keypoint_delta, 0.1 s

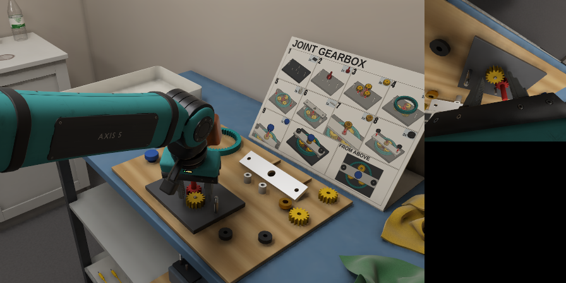R -39 539 687, 5 96 29, -98 0 18, 48. Camera 591, 0 51 86, 100 1 0

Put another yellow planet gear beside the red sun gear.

R505469499
